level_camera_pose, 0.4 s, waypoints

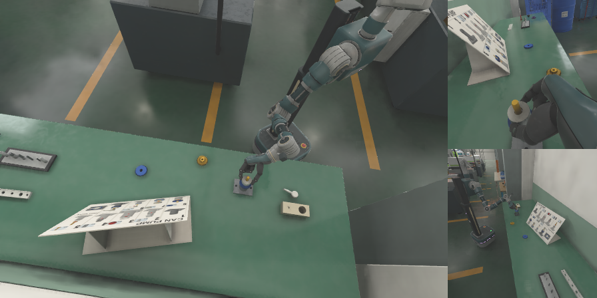R 167 850 308, -28 69 -67, -92 0 38, 22, tips 15 21 124, 15 70 125, 6 45 63, -10 43 56, -22 42 51. Base. Camera 1753, 7 88 47, 100 -8 0
R542713327472569433408500538022t500500500i500500500m500500500r500500500l500500500 B500500500

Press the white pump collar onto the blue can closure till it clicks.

R542716327472569433408500538007t501516497i502485497m500499500r500499500
